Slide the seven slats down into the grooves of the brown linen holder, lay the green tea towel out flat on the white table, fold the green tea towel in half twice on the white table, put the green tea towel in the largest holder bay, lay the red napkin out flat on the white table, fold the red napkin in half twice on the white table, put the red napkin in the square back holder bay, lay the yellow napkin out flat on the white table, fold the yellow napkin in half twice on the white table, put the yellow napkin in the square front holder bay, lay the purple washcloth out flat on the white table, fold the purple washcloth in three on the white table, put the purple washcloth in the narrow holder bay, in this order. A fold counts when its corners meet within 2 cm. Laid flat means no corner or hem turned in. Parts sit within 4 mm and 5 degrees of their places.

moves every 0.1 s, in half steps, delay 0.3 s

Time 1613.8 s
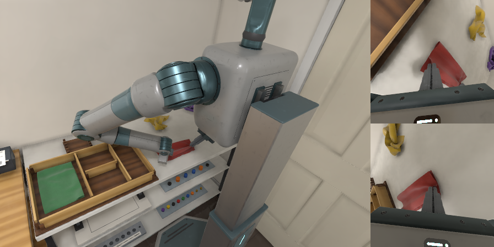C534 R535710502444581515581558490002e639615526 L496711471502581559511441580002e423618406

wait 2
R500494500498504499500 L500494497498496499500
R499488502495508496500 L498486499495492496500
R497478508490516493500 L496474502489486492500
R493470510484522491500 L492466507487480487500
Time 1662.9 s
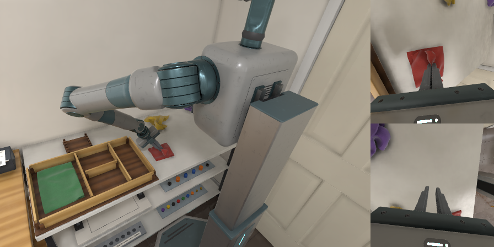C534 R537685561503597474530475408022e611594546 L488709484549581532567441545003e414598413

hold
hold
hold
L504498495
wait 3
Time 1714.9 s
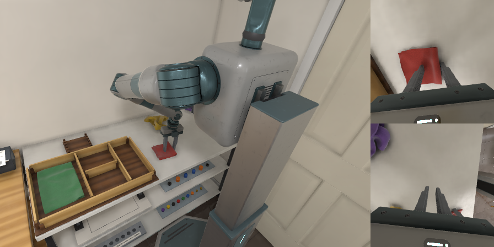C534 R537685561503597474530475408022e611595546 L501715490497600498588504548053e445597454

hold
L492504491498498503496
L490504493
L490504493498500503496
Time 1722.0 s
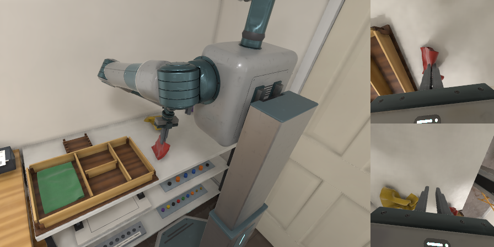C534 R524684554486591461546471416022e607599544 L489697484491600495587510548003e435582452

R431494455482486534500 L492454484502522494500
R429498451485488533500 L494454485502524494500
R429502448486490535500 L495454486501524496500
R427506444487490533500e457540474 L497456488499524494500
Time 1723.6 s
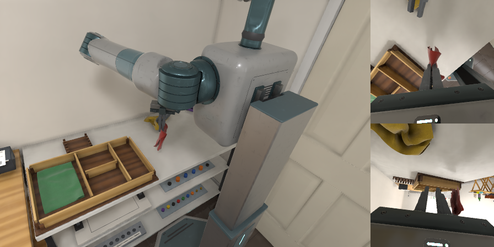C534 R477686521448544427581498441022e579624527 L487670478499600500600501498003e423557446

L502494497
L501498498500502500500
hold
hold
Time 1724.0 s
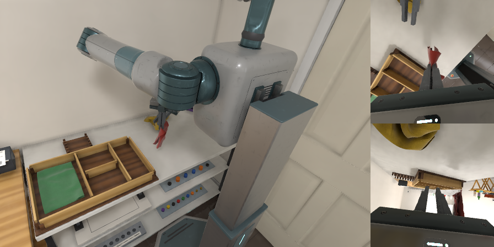C534 R474686519447541426581500442022e576625525 L487666478500600500599500488003e423554445

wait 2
L490498493500498500500
L477498487500494500500
L456496479500488500500
L439496471500482500500
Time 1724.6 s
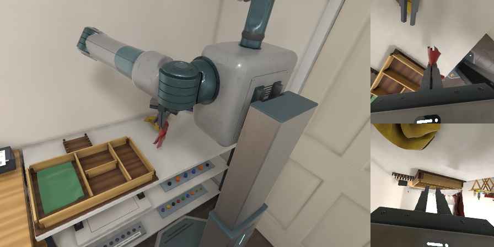C534 R474686519447541426581500442022e576625525 L487666478500600500599500487003e423553445

L427496464501478498500
L419496461501476498500
L416496458500474500500
L415494460500474500500
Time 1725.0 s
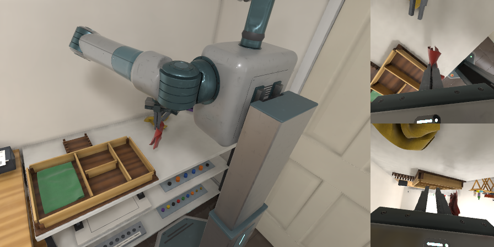C534 R474687519447541426581500442022e576625525 L481665475500600500600500493003e418553440

L416496461500474500500e449508408
Re490498500 L415496460500476500500e452516401
L416498458499476502500
L415498460499476502500
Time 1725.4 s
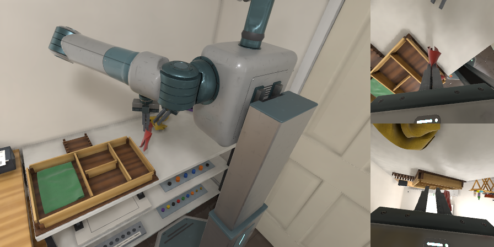C534 R474686519447541426581500442022e576625525 L465665468501600501600499509003e409552426

L416496461499476502500
L418498462499478502500
L419500461499480504500e476514416
L419502461499482504500e482520418
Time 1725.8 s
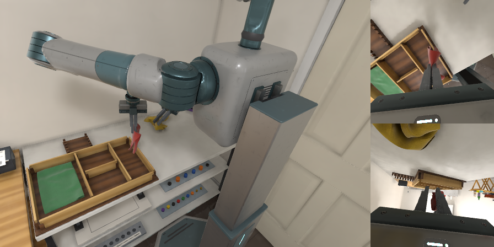C534 R474687519447541426581500442022e576625525 L451664461501600500597499523003e402553410

L421502462499484504500
L420502464498484506500
L418502465498486506500
L420502466496486505500
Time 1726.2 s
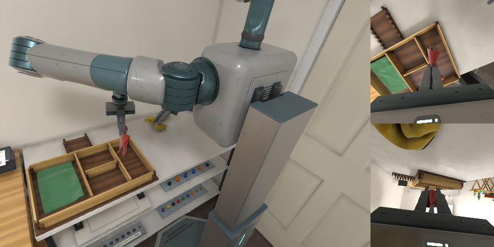C534 R474687519447541426581500442022e576625525 L437665455499600500594501535003e398554395

L420502466496486505500
L420502464498484506500
L421504462498484506500
L421504462498484506500e499516449
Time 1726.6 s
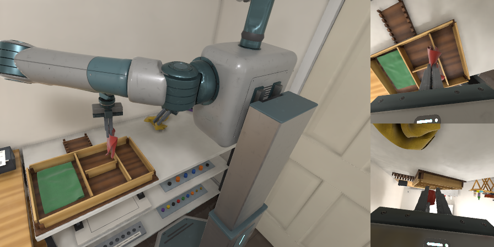C534 R474686519447541426581500442022e576625525 L425665450497600499591503541003e396555384

L422502463496486505500e500518454
L422502463498486506500e500514460
L425504466498486506500
L431506468498488506500
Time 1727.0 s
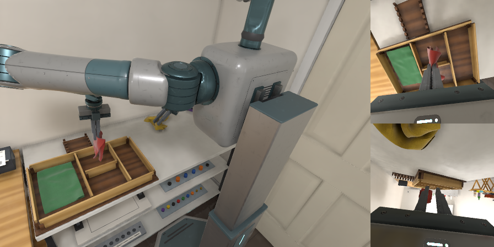C534 R474686519447541426581500442022e576625525 L409666443495600496586507550003e396555375

L441508472499490504500
L451512475499494504500
L459516478498496503500
L460516480498496503500
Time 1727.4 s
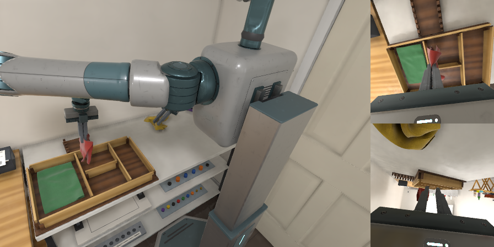C534 R474687519447541426581500442022e576625525 L398667438493600495582509556003e396557368

L463518479
L465518480499498504500
L468518483499498504500
L473518487499498504500
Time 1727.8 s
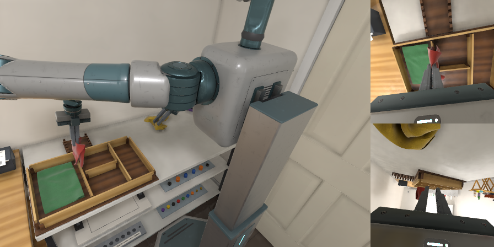C534 R474686519447541426581500442022e576625525 L389670434491599493580511559003e396558366

L480520490499498504500
L492522494498498503500
L500524497496498505500e499508527
L506524502496500505500
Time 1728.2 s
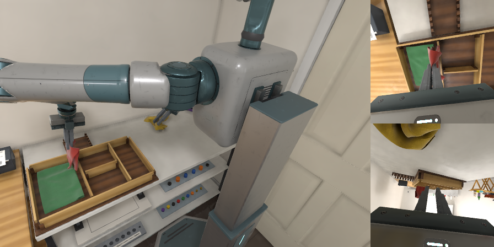C534 R474686519447541426581500442022e576625525 L383674431490599493579513560003e396560365

L511522506498500506500
L516518509497500508500
L522514514497500508500
L527510518494500508500
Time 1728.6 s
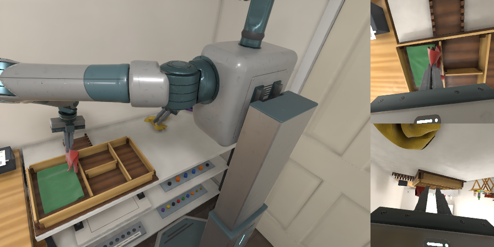C534 R474686519447541426581500442022e575624525 L382679430487599491578516560003e396561367

L531510521494500508500
L533508520494500508500
L533510520494500508500
L530508520494500508500
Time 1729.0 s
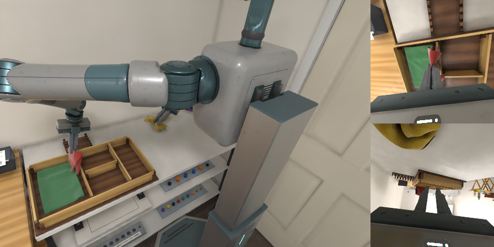C534 R474686519447541426581500442022e575624525 L385681432484598489578520560003e396563372

L531510521494500508500
L530510520493500510500
L528514519493500510500
L527518518493500510500
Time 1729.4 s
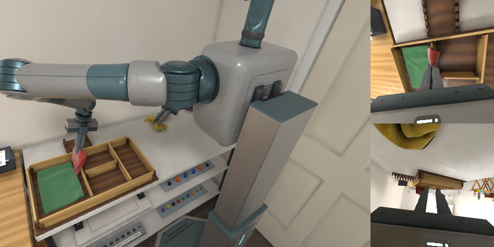C534 R474686519447541426581500442022e575624525 L390683436479597484577526559003e397565380

L523520515494500508500e510536540
L525522514494500508500e512538537
L522520511496500509500
L522520511496500509500
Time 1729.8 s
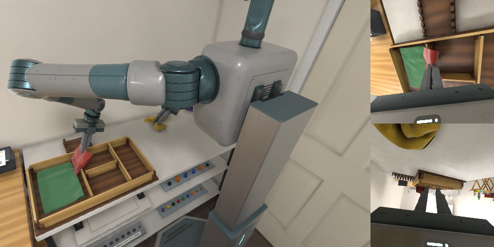C534 R474687519447541426581500442022e575624525 L394686439475595481575532558003e398568388

L517516508497500508500
L512512507496500505500
L508504503
hold
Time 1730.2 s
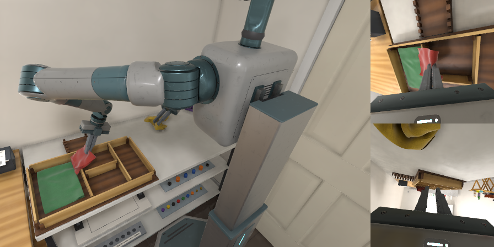C534 R474686519447541426581500442022e576624525 L398690442470593477573538556003e399573393

hold
hold
hold
hold
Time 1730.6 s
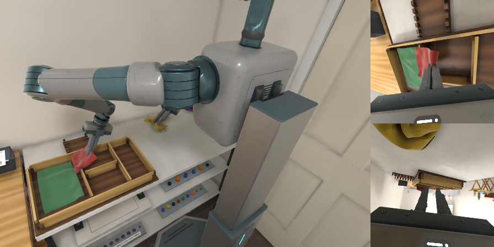C534 R474686519447541426581500442022e575624525 L399691443468592476573540556003e400575396

L503498500
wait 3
L504500501499500502500
L506504502
L510510503498500503500
L512516504496500505500
L514520505495500506500
L515522507495500506500
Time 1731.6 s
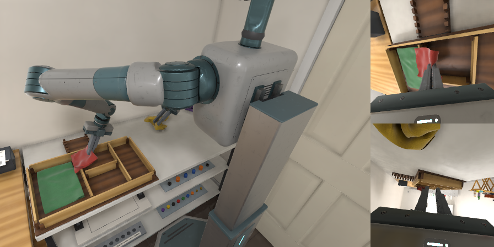C534 R474686519447541426581500442022e575624525 L399692443468592476573540556003e401575397

L515522507497500508500
L515522507497500508500
L514522505497500508500
L512520507496500505500
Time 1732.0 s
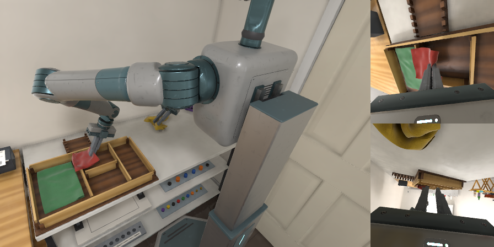C534 R474687519447541426581500442022e575624525 L401695444466590474572543555003e402578402

L512520507
L511518506498500503500
L512518507
L511518506498500503500
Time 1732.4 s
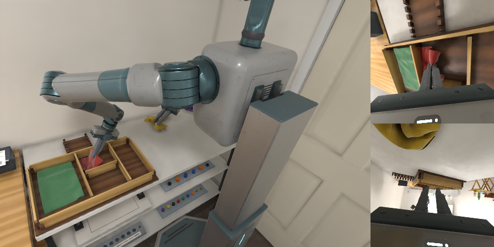C534 R474686519447541426581500442022e576624525 L403700445462588471570548554003e405582406

L512518507
L512518507
L512516507500500503500
L512516507
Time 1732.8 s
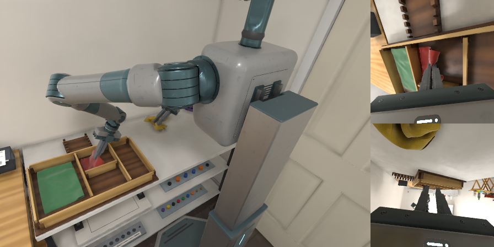C534 R474686519447541426581500442022e576624525 L405703447461587470569549553003e407586409

L514514508
L514512508
L514510508
L514510508
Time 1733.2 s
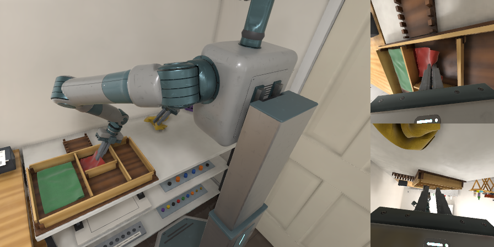C534 R474687519447541426581500442022e576624525 L407707448460587470568550553003e409588412

L514508508
L512506507
L511504506
hold
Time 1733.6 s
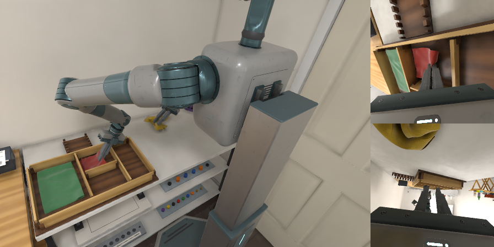C534 R474687519447541426581500442022e576624525 L409709450460587470568550553003e411591414

L504500501
hold
hold
L503500500502500497500
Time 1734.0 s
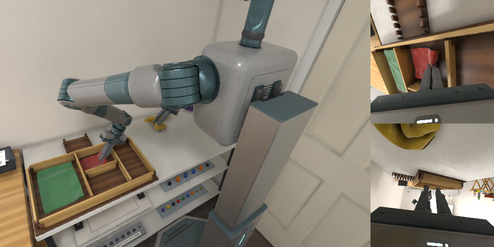C534 R474687519447541426581500442022e576624525 L410710451460587470568550553003e412592416

L504500501502500494506
L506500499506500489500
L504500501510500487505
L504500501513500483500
L508500503515500481506
L508500503516500479500
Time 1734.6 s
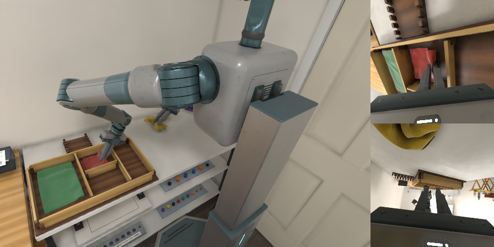C534 R474687519447541426581500442022e576624525 L410710451462588471570547554008e411592415

L509500504516500479507
L509498504516500479500
L509498504516500479506
L509498504516500479500
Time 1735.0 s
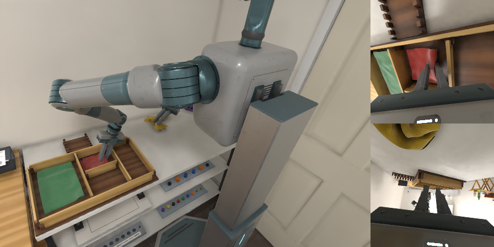C534 R474686519447541426581500442022e576624525 L411710452472593478574536557019e408590408

L509496504515500481505
L509494504513500483500
L510492503511500486500
L508488503510500487500e491488483
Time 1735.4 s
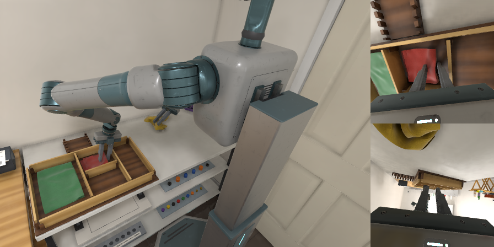C534 R474687519447541426581500442022e575624525 L412711452482597486577523559032e405588400

L506482502507500490504
L502476501506500492500
L501472498
L498468496504500495500
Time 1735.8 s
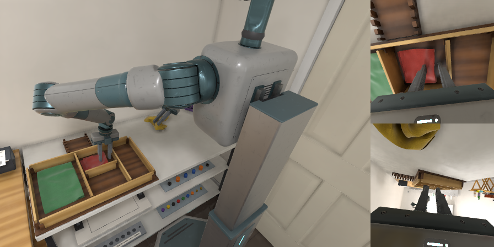C534 R474686519447541426581500442022e576625525 L414710453492600494579510561037e403587395

L498466493504500495500
L492464491504500495500
L489462492504500495504
L487462490504500495500
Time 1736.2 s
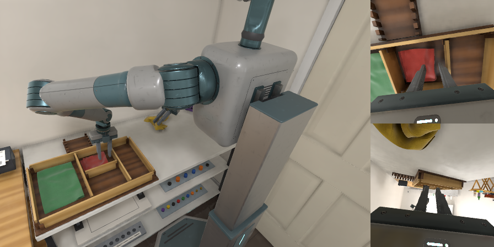C534 R474686519447541426581500442022e576625525 L414706454495600497579506561041e402584392

L488462489502500494497
L493470490
L495476494
L498486496501500498500
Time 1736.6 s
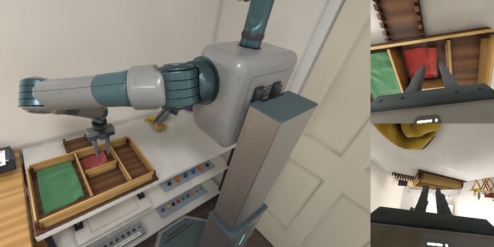C534 R474686519447541426581500442022e576625525 L412701453498600499579502561045e400580387

hold
L501496498
hold
hold
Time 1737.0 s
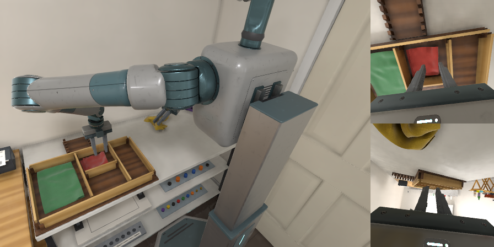C534 R474686519447541426581500442022e576625525 L410696451501600500579500561042e399578383

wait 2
L498500499
L491502498500500500503
L481506498501500498500
L472510497504500498494
L465512496504500498500
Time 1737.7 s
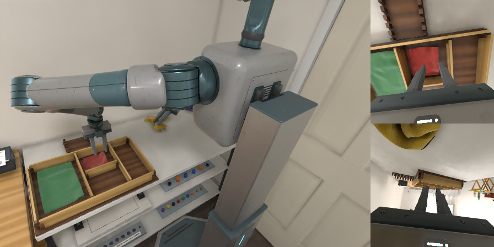C534 R474686519447541426581500442022e576625525 L410696451501600500579499561042e399578383

L461512495504500498500
L461512495502500497500
L461512495502500497500
L462512496505500496500
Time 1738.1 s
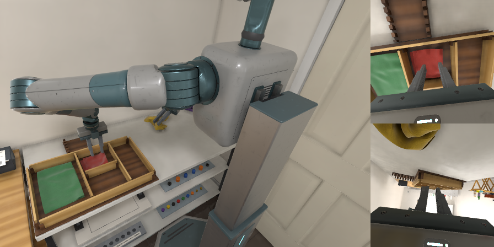C534 R474686519447541426581500442022e576625525 L405698451502600502579497561039e399578382

L465510496504500498503
L471508495504500498500
L480504497503500500496
L488502499
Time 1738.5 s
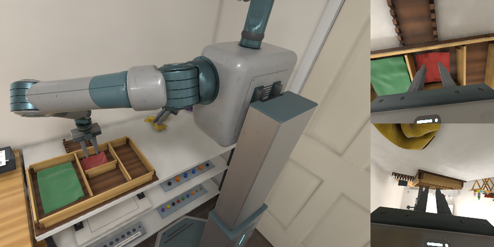C534 R474687519447541426581500442022e576625525 L398700450505600504579494561039e399580381

hold
hold
hold
hold
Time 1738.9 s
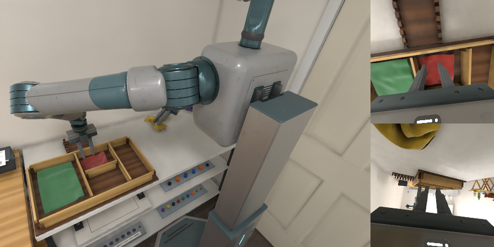C534 R474686519447541426581500442022e576625525 L394701449505600505579493561036e399581380

hold
L506498502499500502505
L511496506498500503508
L519496515496500505500
L524496521494500508506e504498544
L528496526493500510500e504498554
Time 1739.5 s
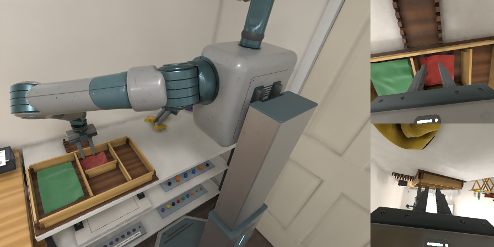C534 R474686519447541426581500442022e576625525 L394702450505600505579493561044e399581380

L528494529490500510505
L529496527490500510500
L529498525493500510500
L527502521493500510500
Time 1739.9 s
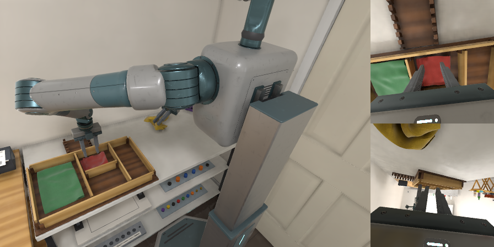C534 R474686519447541426581500442022e576625525 L398701453501600501579499561055e400580385

L522506517494500508504
L522508514494500508500
L519512512494500508500
L517514511
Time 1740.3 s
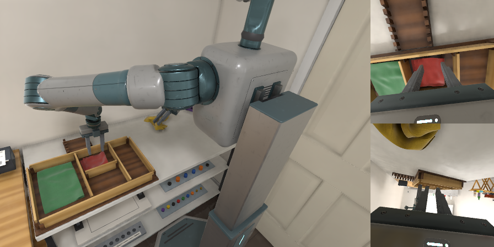C534 R474687519447541426581500442022e576625525 L401702457496600497579505561055e401581392

L512516507496500505500
L510518503
L506520499
L504518498
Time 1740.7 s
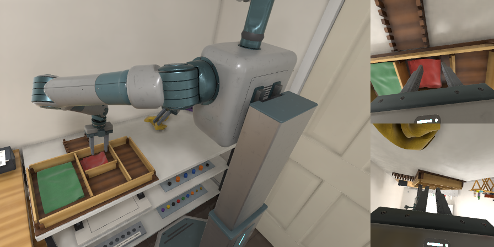C534 R474687519447541426581500442022e576625525 L405704460492599493579511561059e403583398

L501516498
L498512496
L495508494
L493504492
